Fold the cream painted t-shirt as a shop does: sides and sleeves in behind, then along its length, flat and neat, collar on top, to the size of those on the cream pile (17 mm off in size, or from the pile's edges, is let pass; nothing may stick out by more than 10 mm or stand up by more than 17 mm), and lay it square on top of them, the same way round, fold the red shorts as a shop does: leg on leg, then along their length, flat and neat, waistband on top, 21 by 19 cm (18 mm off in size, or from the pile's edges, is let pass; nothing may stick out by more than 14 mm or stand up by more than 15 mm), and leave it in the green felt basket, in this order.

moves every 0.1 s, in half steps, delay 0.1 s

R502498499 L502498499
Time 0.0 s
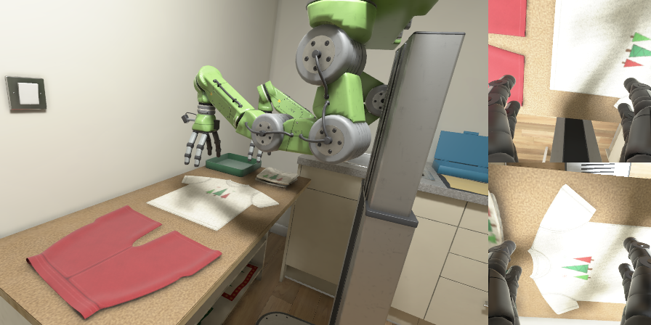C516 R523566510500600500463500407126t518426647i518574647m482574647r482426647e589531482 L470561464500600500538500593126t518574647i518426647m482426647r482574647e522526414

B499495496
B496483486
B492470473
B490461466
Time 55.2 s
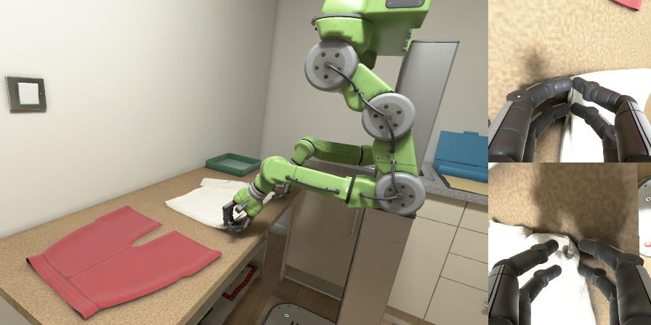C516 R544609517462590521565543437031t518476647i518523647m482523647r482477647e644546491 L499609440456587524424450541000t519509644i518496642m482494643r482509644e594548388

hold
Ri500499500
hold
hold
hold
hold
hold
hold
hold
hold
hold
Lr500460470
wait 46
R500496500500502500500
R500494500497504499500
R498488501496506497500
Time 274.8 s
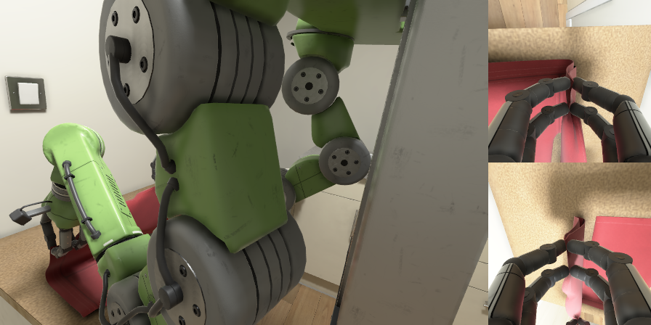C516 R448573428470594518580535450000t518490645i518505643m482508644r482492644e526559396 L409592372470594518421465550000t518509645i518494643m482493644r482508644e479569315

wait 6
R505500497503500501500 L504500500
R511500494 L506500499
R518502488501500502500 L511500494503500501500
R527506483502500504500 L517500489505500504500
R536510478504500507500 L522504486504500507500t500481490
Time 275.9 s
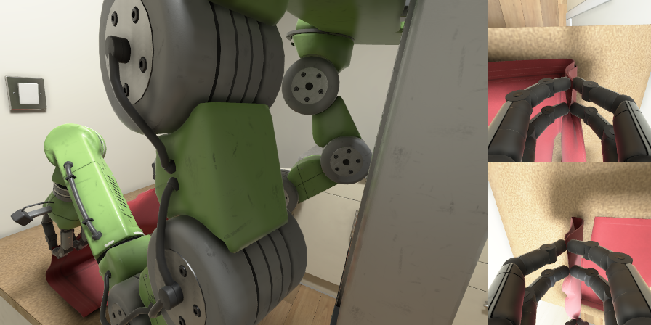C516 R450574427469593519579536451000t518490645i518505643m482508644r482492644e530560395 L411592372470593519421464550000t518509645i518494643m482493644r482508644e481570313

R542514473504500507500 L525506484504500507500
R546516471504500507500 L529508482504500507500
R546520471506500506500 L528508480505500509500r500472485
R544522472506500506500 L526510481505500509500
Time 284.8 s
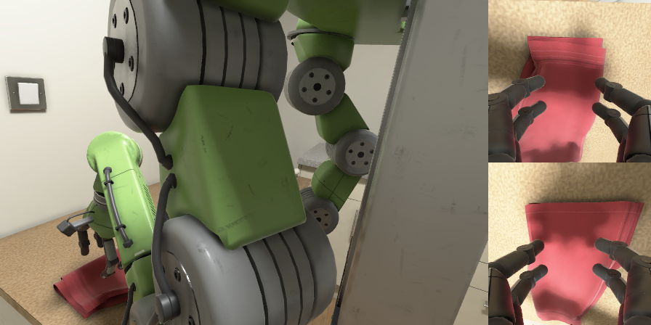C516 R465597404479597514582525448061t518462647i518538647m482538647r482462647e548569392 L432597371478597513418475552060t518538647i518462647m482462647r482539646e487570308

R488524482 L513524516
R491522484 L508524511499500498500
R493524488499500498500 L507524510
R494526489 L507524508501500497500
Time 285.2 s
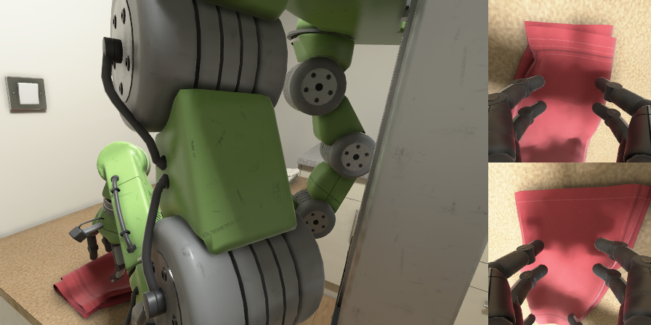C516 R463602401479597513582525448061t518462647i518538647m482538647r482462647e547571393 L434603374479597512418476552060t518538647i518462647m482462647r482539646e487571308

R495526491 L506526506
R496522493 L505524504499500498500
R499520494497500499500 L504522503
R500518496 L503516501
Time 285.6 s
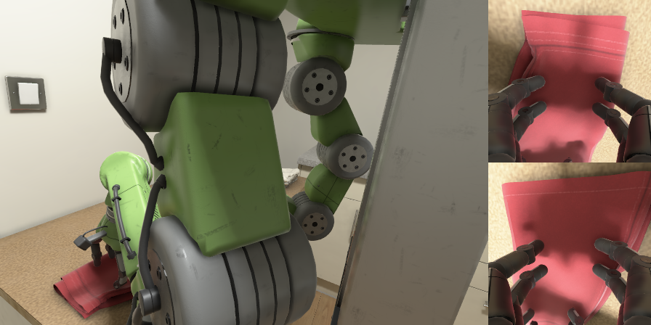C516 R462608400480597513582523448061t518462647i518538647m482538647r482462647e547572393 L435608376480597512418477552060t518538647i518462647m482462647r482539646e487573308

R501514497 L504514500
R502510499 L502510499
R504508498 L504508498
R504504498 L505506497
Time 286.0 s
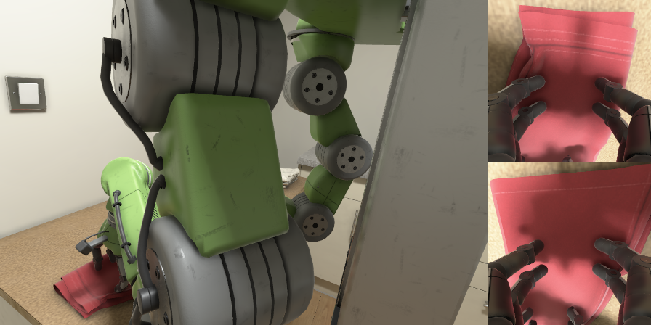C516 R462610399481597512582523448060t518462647i518538647m482538647r482462647e548573393 L435610376481597512418477552060t518538647i518462647m482462647r482539646e488573307

R505502497 L505504497
R507502496 L506502494
R509502495 L508502493
R509500495i500501500 L510502493i500498500m500498500
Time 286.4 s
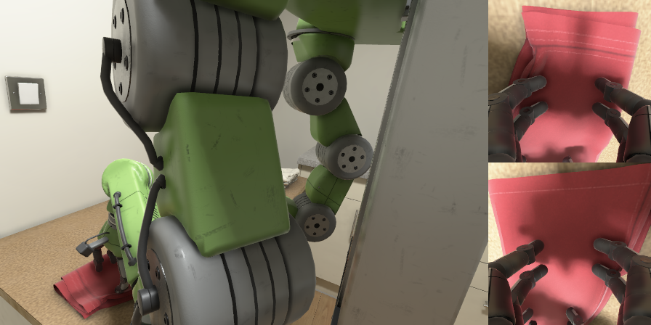C516 R463611399481597512582523448059t518462647i518537647m482537646r482462647e549573393 L436610375481597512418477552058t518538647i518464647m482464646r482539646e488573306

R509500495m500502500 L510502493i500497500m500497500
R509500495i500502500 L510502493
R509500495i500503500 L510502493i500496500m500496500
R508500493 L508502493i500496500
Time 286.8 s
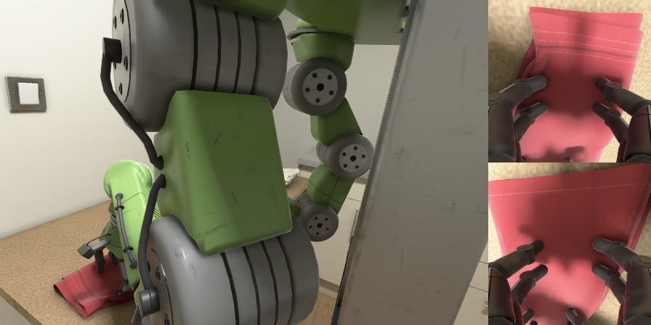C516 R465610398480597512582523448059t518462647i518537646m482537646r482462647e550572393 L437610374480597512418477552058t518538647i518464646m482464646r482539646e489573305

R506502494 L508502493i500495500m500496500
R507502496i500503500m500502501 L508502493m500495501
R505500497 L506502494
R505500497 L506502494i500496501
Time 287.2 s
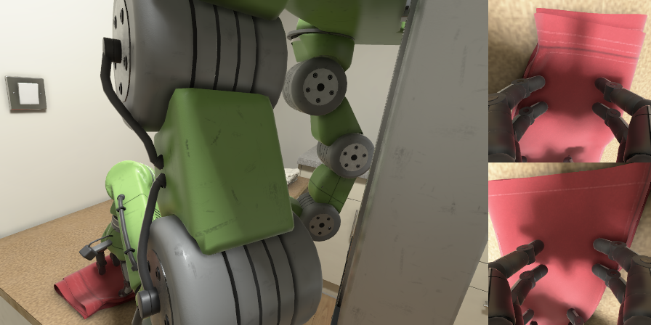C516 R466611398481597512582523448059t518462647i518537646m482537647r482462647e551572394 L438611373481597512418477552059t518538647i518462646m482463646r482539646e490573304

Ri500504501 Lm500495501
R504500498m500504500
hold
hold
hold
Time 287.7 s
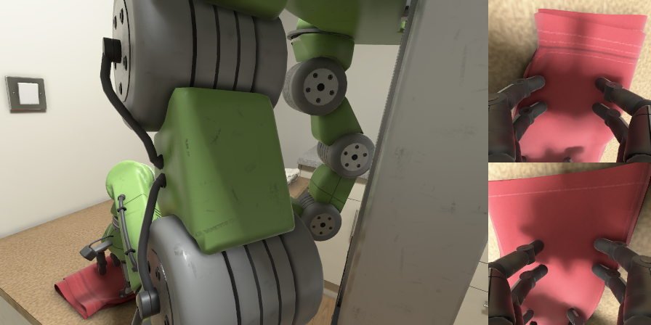C516 R466610397481597512582523448060t518462647i518538647m482538647r482462647e552572394 L439610373481597512418477552060t518538647i518462647m482463647r482539646e490573303

R502498499 L504500495
R502496499 L504498495m500495501
R502492499i500503500 L504494498m500495500
R499486498 L502488499
R499480498i500501500m500500499 L502482499
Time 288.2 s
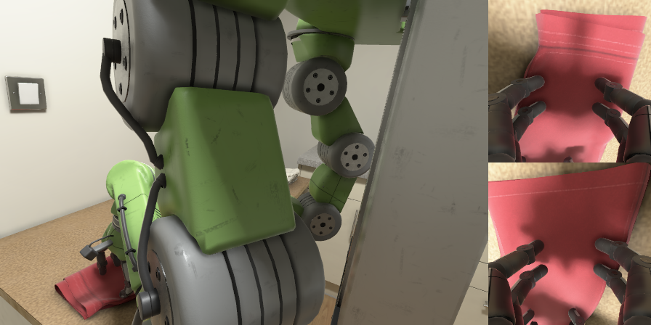C516 R466609397481597512582523448062t518462647i518540647m482540647r482462647e551572394 L439610373481597512418477552062t518538647i518460647m482459647r482539646e490573303

R500478500i500498500m500498500 L500476500i500501500m500502500
R502476499 L500474500i500503500m500504500
R502474499 L500474500
R502476499 L502478499
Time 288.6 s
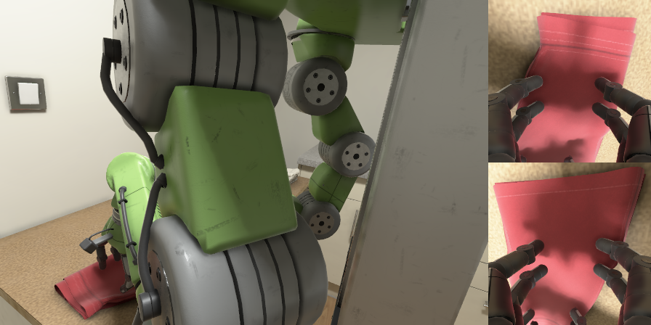C516 R466605397480597512582523448061t518462647i518539647m482539647r482462647e550571394 L439605373481597512418477552061t518538647i518460647m482460647r482539646e490572304

R499480503502498499500t500501500i500498500m500499500r500501500 L503480501t500499500i500502500m500502500r500498501
R498482508501494497500t500504499i500494499m500494499r500506499 L508482507501496497500t500496499i500505499m500505499r500494500
R498482517500490496500t500502500i500498500m500498500r500502500 L515480515500490496500t500498500i500502500m500502500r500498500
R495480528502484495500t500505499i500494499m500493499r500507499 L524482523499482494500t500496499i500506499m500506499r500494499
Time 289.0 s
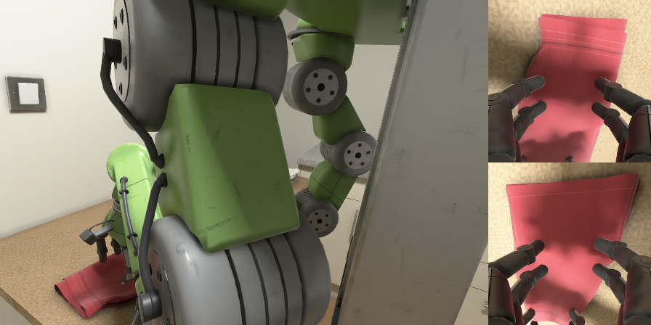C516 R466601398481597512584522450056t518464646i518536647m482536646r482465647e548569393 L440601373481597512416478550056t518536646i518464647m482464647r482536647e488570306

R492482536501478493500t500511498i500485497m500485497r500515497 L531482533501476493500t500490498i500515497m500515497r500486497
R490484544501472490500t500501500i500498500m500498500r500502500 L540484540501472490500t500499500i500502500m500502500r500498500
R492486548501470490500t500507499i500489498m500490498r500510498 L543486542501470488500t500493499i500510498m500510498r500490498
R492488548501468490500t500498502i500504502m500505502r500495502 L543488542501470488500t500502502i500496502m500496502r500504502
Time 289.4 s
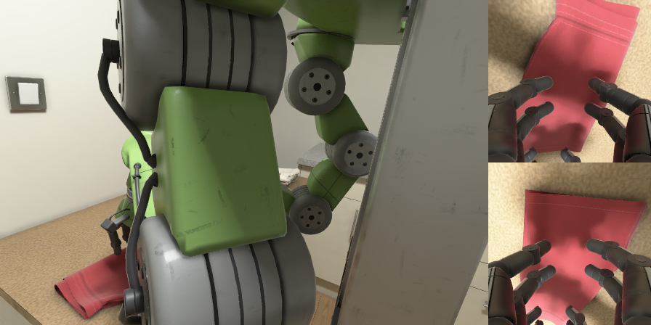C516 R464598405485598510591518463039t518471645i518526645m482526645r482474645e544567392 L446598379484598510409482537040t518529645i518473645m482473645r482527645e486569311

R492490548500470491500t500501501i500502501m500502501r500498501 L540492540499470489500t500499501i500499501m500499501r500501501
R492494543500470491500 L538494536499470489500
R491496539500472491500i500500501m500501500r500500501 L535496536500472491500t500498500i500501500m500501500r500500501
R493496538501470493500t500504499i500493499m500494499r500507499 L534498534500472491500t500496499i500507499m500507499r500494499
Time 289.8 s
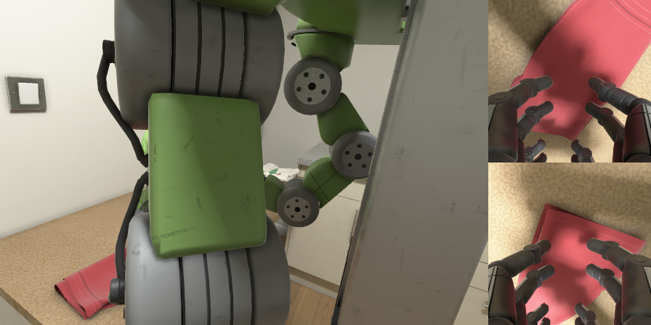C516 R462596416491599506599510486042t518471647i518529647m482529646r482471647e536562393 L455596389491599505401490514042t518529647i518471647m482471646r482529646e484566320

R493496538499470494500t500502500i500498500m500498500r500502500 L533498532498472492500t500498500i500502500m500502500r500498500
R492498536499470494500t500505499i500494498m500494499r500506498 L535498531498470492500t500495499i500506499m500506499r500493498
R492498536499470494500t500510498i500487496m500487497r500513496 L535498531498470492500t500490498i500513497m500512497r500487497
R493498533499470494500t500501500i500497500m500498500r500502500 L531498529498470492500t500499500i500502500m500502500r500498500
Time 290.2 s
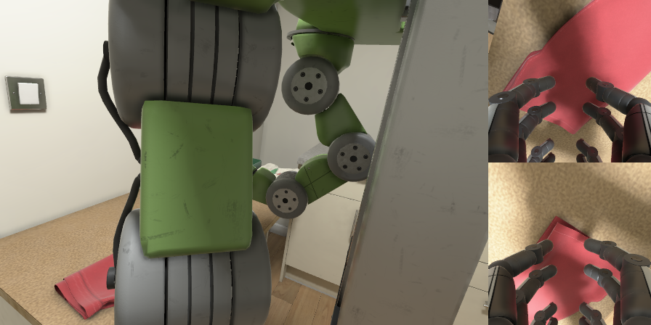C516 R461596424495600503600505507033t518475646i518524646m482525646r482476646e530558395 L462596396495600502400495493033t518525646i518476646m482476646r482524646e483564327

R494496531499472494500i500503502m500503502r500496502 L528498526499472494500t500502501i500497501m500498501r500503501
R497496524500476496500 L523498522500476496500i500492502m500493502r500507502
R499498519498482496500i500505501 L520498516500482496500
R498498513499488498500m500501500 L515498510500488496500
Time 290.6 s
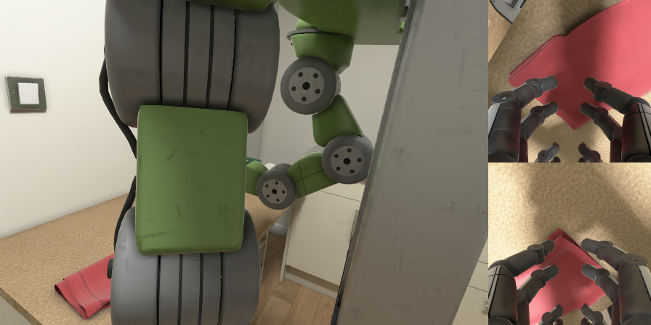C516 R460596429499600501597501525032t518475646i518523647m482524647r482476647e527555397 L467596401498600500403498476031t518524646i518477646m482477646r482523646e483562331

R499498507500492500500 L507498505499492498500
R500500500502496499500 L503498501
hold
R501498497
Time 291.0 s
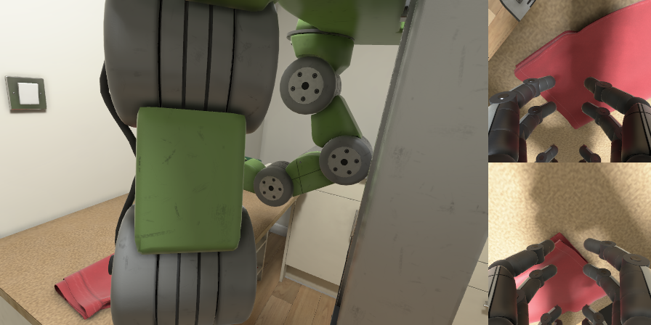C516 R459596431500600500595500531034t518475646i518525647m482525647r482475647e525554398 L469596403500600499405500470034t518525646i518475647m482475646r482524646e483561332

hold
hold
L502500499
B499498503
B496492511
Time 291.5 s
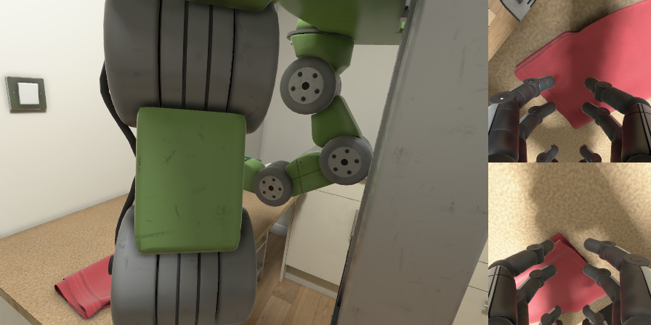C516 R459596431500600501595500531034t518475646i518525647m482525647r482475647e525554398 L469596403500600500405500469034t518525646i518475647m482475646r482524646e484561332

B492484524
B488475537
L507498501500500500500 B485467548
B482459558
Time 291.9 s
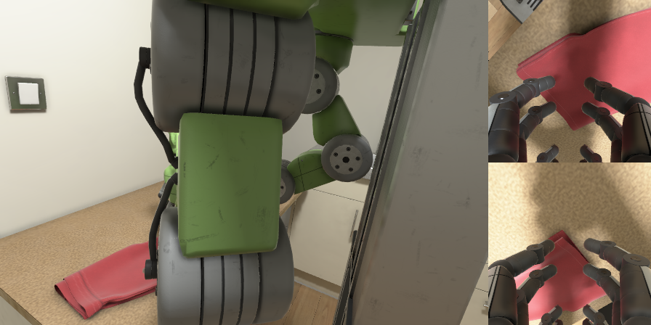C516 R459595430500600501592499540034t518475646i518525647m482525647r482475647e528554403 L471596402500600500408500461034t518525646i518475647m482475646r482525646e493561334

B479453567
B478448575
L501500502 B477445579
B477444581
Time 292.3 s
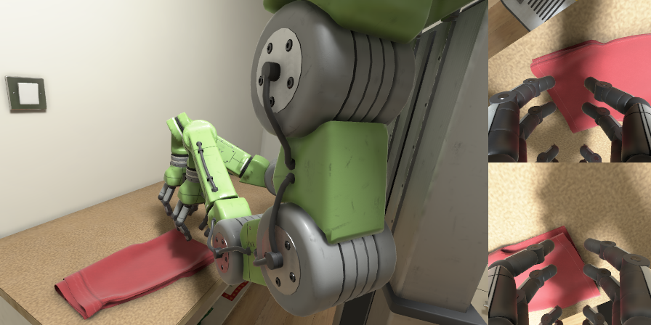C516 R459595428500600501582500558034t518475646i518525647m482525647r482475647e532554417 L477596404500600500418500442034t518525646i518475647m482475646r482525646e512561341

B476444581
B477445580
B478448575
B480452568
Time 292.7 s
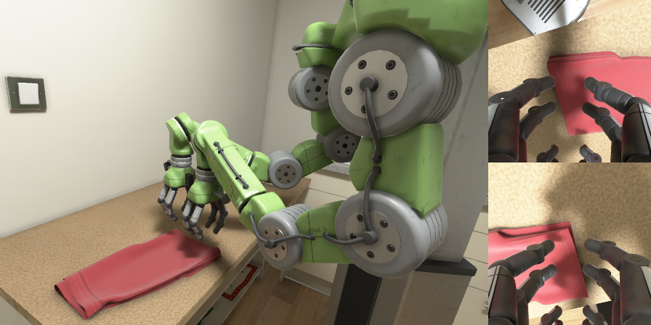C516 R460595427500600501568500573034t518475646i518525647m482525647r482475647e533554428 L482596406500600500431500427034t518525646i518475647m482475646r482525646e526561350

B482458560
B484466551
B488474539
B491482526
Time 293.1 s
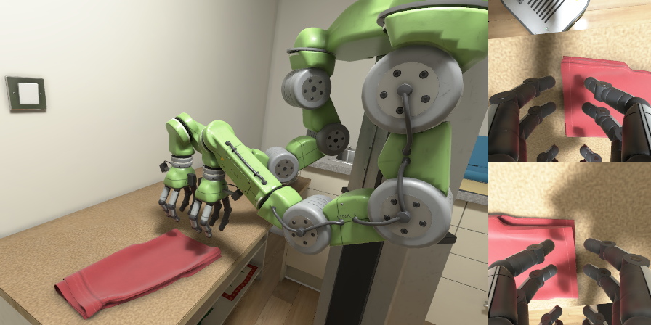C516 R460596426500600500554500584034t518475646i518525647m482525647r482475647e532554441 L486596409500600500445500416034t518525646i518475647m482475646r482525646e541561363

B496491513
hold
hold
hold
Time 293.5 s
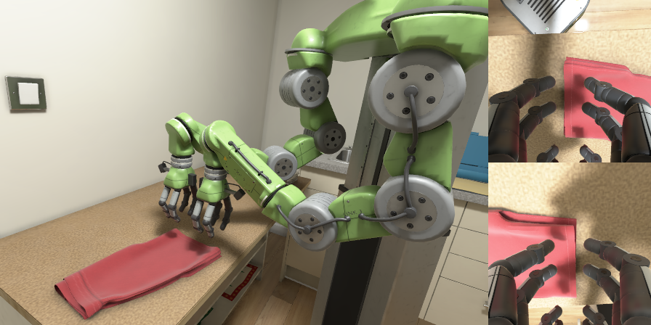C516 R460595425500600501552500585034t518475646i518525647m482525647r482475647e532554442 L486596409500600500447500415034t518525646i518475647m482475646r482525646e542561365

hold
hold
hold
hold
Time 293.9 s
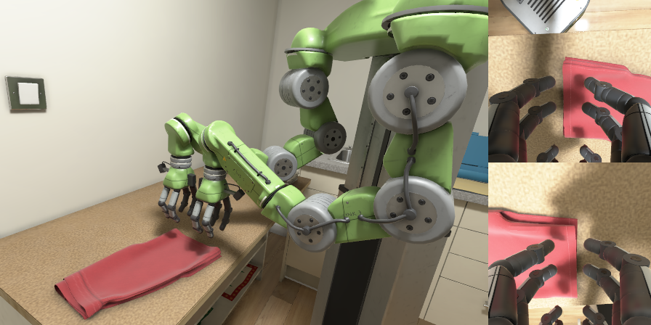C516 R460595425500600501552500585034t518475646i518525647m482525647r482475647e532554442 L486596409500600500447500415034t518525646i518475647m482475646r482525646e542561365

hold
R502504498 L500504498
R502512498 L500510498
R502520498 L500518498e503508495
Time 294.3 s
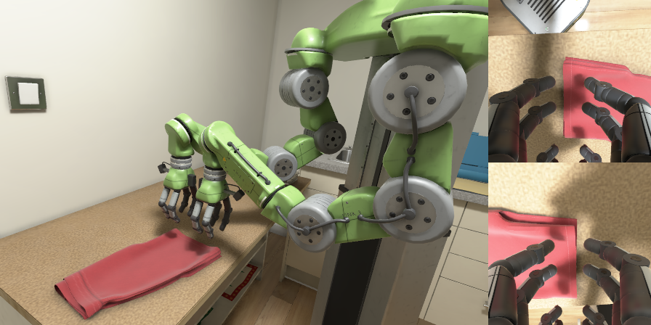C516 R460597425500600501552500585034t518475646i518525647m482525647r482475647e532555443 L486597409501600500447500415034t518525646i518475647m482475646r482525646e542562365

R502528500 L500526498e506508493
R502532500e502512500 L500532498e507512495
R502534498500502500500 L502534498
R500532498 L500532500
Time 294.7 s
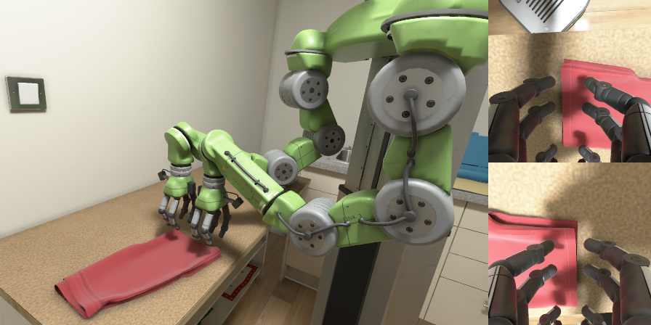C516 R460603425500600501553499585034t518475646i518525647m482525647r482475647e533558443 L485603409501600500447500415034t518525646i518475647m482475646r482525646e543564364

R500530498 L500532498
R502524500 L500524498
R502514498 L502514498
R502506498
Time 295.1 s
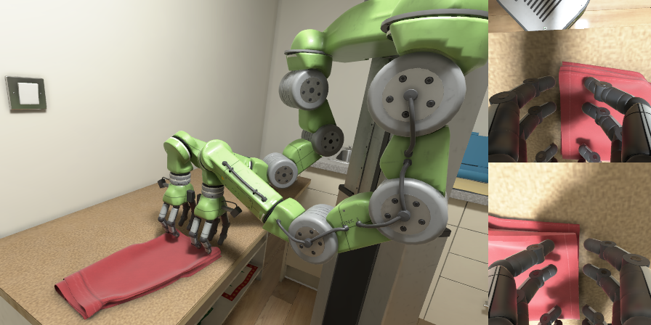C516 R460608425500600501553499585034t518475646i518525647m482525647r482475647e533560443 L485608409501600500447500415034t518525646i518475647m482475646r482525646e544567364

R502500498
hold
L502500500
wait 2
R502504500498500502500 L502504498500502502500
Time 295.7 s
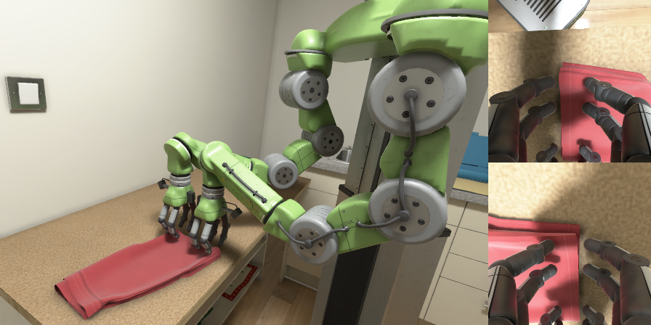C516 R460609425500600501553500585034t518475646i518525647m482525647r482475647e533561443 L485609409500600500447500415034t518525646i518475647m482475646r482525646e544567364

R502510500495500503500 L502510498497502503500
R504514501495500503500 L504514501495500503500
R504514501495500503500 L504514501495498503500
R502514502495500503500 L502514500495500503500
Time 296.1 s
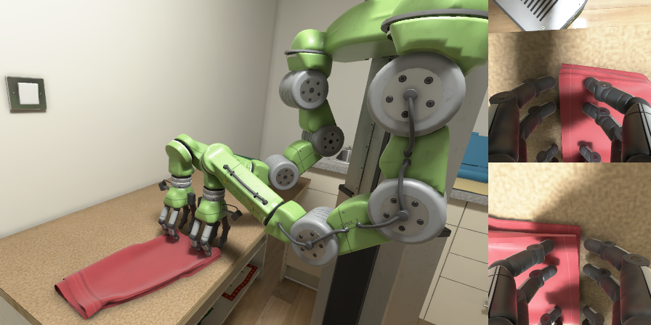C516 R460611425498600498553503585034t518475646i518525647m482525647r482475647e535563443 L485611409499600498447497415034t518525646i518475647m482475646r482525646e544568364

R502514500495500503500 L502514500495500503500
R502510500 L502512500
R502508498 L502510498
R502508498 L502508498500500500500
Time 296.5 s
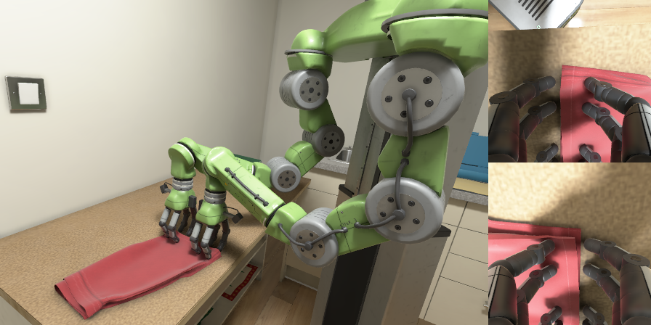C516 R460613425496600495553506585034t518475646i518525647m482525647r482475647e536564444 L485613409497600495447494415034t518525646i518475646m482475646r482525646e545569364

Rt500499501
R502506500r500499500
Lt501501500r500501500
L502506498r500501501
Rt500501501i500498500m500498500r500501500 Lt500499500i500502500m500501500r500499500
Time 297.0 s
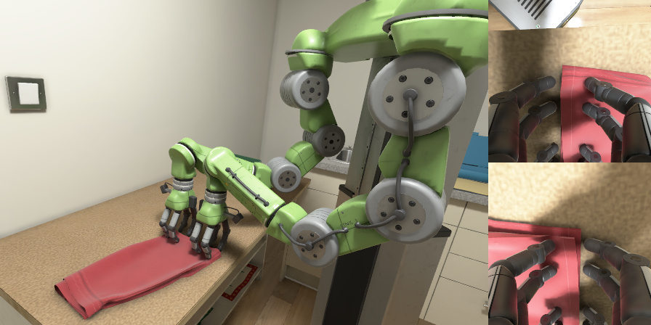C516 R460613425496600495553506585034t518475647i518525647m482525646r482475646e536564444 L485613409496600495447494415034t519525646i518475646m482475646r482525646e545569364

R502506498t500507498i500489497m500489497r500511497 L501506496t500492498i500512497m500512497r500489497
R501506496t500516494i500477492m500477492r500523492 Lt500483495i500523492m500524492r500476492
R501504496t500523490i500468485m500468485r500533485 L501506496t500477491i500531486m500531486r500468486
R501504496t500520492i500475488m500475488r500527488 L501504496t500480492i500525488m500525488r500474488
R501502496t500510497i500486495m500484494r500515494 L501504494t500489496i500513495m500515494r500484494
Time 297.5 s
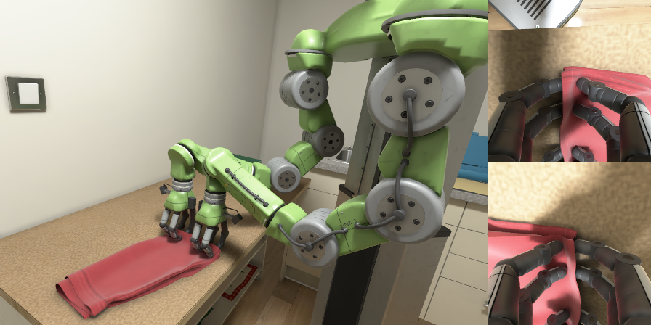C516 R459614425496600495553506585000t518490642i518506640m482508641r482492641e536564444 L485614409497600495447494415000t519510642i518495640m482492641r482508641e545569364

R501506496t500507499i500491498m500489497r500511497 L501506494t500494499i500507499m500510498r500490498
R501506496t500506499i500492498m500490497r500509497 L499506494t500495500i500505500m500508499r500493499
R499506494i500493498m500490497r500509497 L500508492r500493498
R497508493t500505499i500494499m500492498r500507498 L498508491t500496500i500504500m500507498r500495499
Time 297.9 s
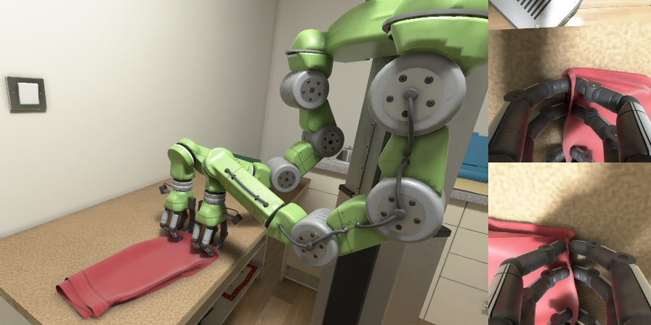C516 R459613424496600495553506585000t518490643i518507642m482508642r482492642e535564444 L485613409496600495447494416000t519510644i518494642m482491643r482507643e545569364

R497508493i500493498m500491497r500508497 L498508489i500504500
Rt500509497i500488496m500486495r500513495 Li500503500m500506498r500496499
R499508494t500512495i500484493m500482492r500516493 L498510489t500496498i500505499m500508497r500495498
R497506493t500516492i500479489m500477488r500522489 Lt500492497i500510497m500513495r500490496
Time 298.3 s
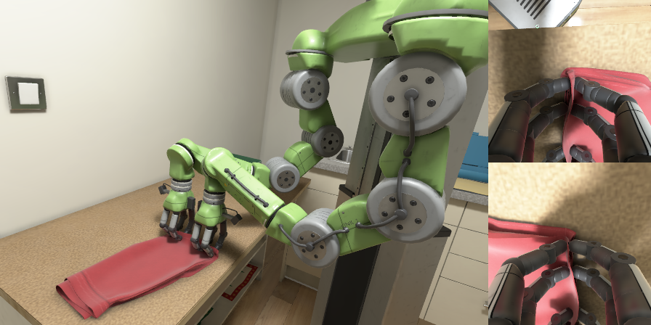C516 R459613424496600495553506585000t518491644i518507642m482509643r482493643e535564443 L484613408496600495447494415000t519509644i518493643m482491644r482507643e544569364

R497508493t500517492i500478489m500475488r500523488 L498508489t500490496i500513495m500516493r500486494
R497508493t500517491i500477488m500475487r500523487 L498508489t500484492i500521489m500525487r500478488
L498510489t500482491i500523488m500526486r500477487
R499508496t500517491i500476487m500475486r500524486 L498510489m500527486r500477487
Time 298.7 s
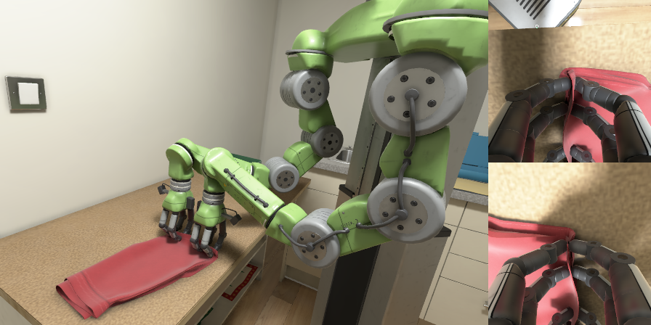C516 R459613423496600495553506585000t518491644i518507643m482508644r482493643e534564443 L484613407496600495447494415000t519509645i518494643m482491644r482506643e544569364

R499506496 L498510489i500523487
R497506493 L498510489i500524487
L498508489t500482490m500527485r500476486
R499506496
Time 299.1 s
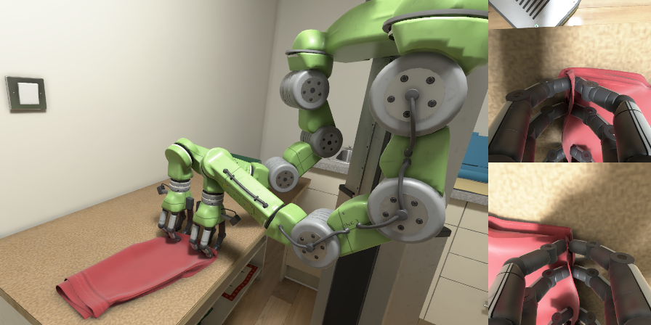C516 R458613422496600495553506585000t518491644i518507643m482508644r482493643e533564443 L484613407496600496447494415000t519508645i518494643m482492644r482506643e544569363

hold
hold
R500504498 L500506492
R498500498 L500504490498500498500
R498494498 L500498490
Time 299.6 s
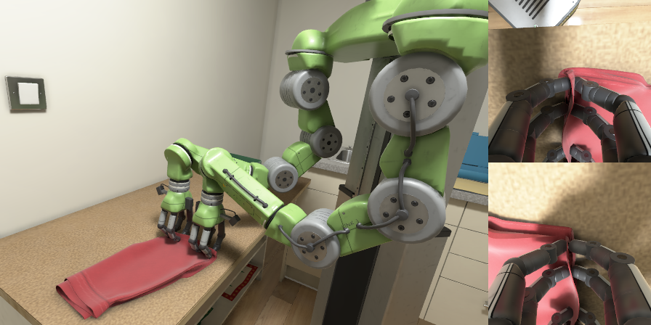C516 R458613422497600495553506585000t518491644i518507643m482508644r482493643e533564443 L483613406496600495447494416000t519508645i518494643m482492644r482506643e544569363

R497486495500502498500 L500488490503500497500
R497478493502502498500 L498480489505500495500
R496470489504500499500 L496472489507500495500
R495466487505500497500 L495468487507500495500
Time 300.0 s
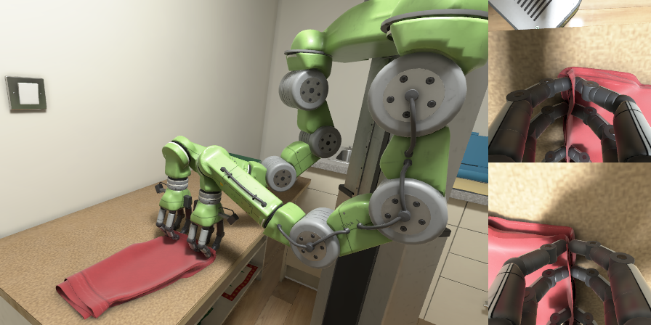C516 R457610421498600496554505584000t518491645i518507643m482508644r482493643e531562442 L482610404499600498447498415000t519509645i518495643m482493644r482506644e543567363

R493464486505500497500 L493466484508500493500
R491466484505502497500 L490468481509500494500e491476492
R490470481505502497500m500475486 L488470479509502494500
R488470479507502497500 L489472477509502494500i500524486
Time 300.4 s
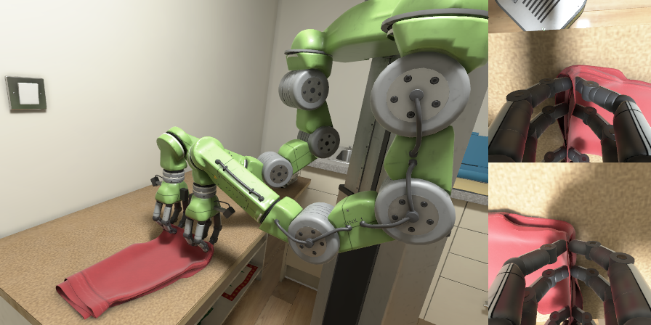C516 R455603418500600499554500584000t518491645i518507643m482508644r482493643e526557440 L480603401503600504446505416000t519509645i518494643m482494644r482506643e542563361

R488474479507500495500 L489476477507502495500t500481490
R488474479505500497500 L489476477507500495500
R490480481505502497500 L490480479505500495500
R493486486 L493488486505500497500r500475486
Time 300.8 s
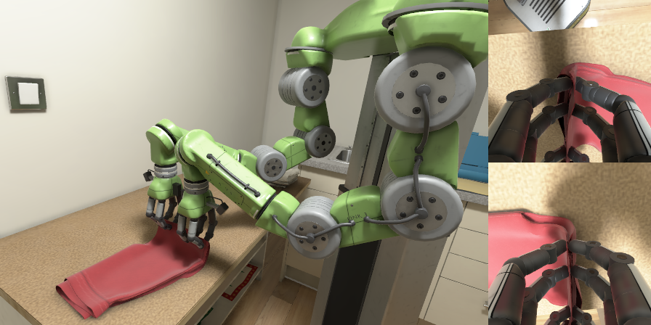C516 R453598414502600503555496584000t518491645i518507643m482508644r482493643e522553438 L478599398506599509446511417000t519509645i518494643m482494644r482506644e540561360

R495492493 L496492491
R500496498
hold
hold
